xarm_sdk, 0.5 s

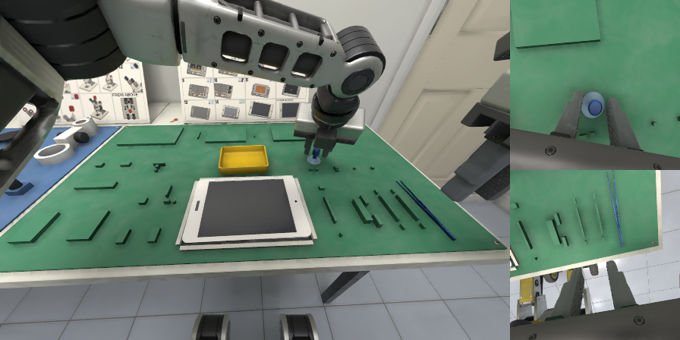R 260 -258 111, 0 0 -100, 4 -100 0, 30. L 456 -145 29, 41 -13 -90, -30 -96 0, 30. Base. Head 0 41. Camera 124 0 259, 75 0 -66, 0 -100 0
right.set_servo_cartesian([260.2, -258.1, 110.6, 179.8, 0.1, 2.6])
right.set_gripper_position(232)
left.set_servo_cartesian([456.4, -145.2, 29.1, 179.7, -25.4, -17.1])
left.set_gripper_position(233)
base.move(0.0, 0.0, 0.0)
head.move(0.0, 41.4)

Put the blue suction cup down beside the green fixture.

right.set_servo_cartesian([260.2, -258.1, 110.5, 179.8, 0.2, 2.6])
left.set_servo_cartesian([456.2, -145.2, 63.8, 179.8, -25.4, -17.1])
base.move(0.1, 0.0, 0.0)
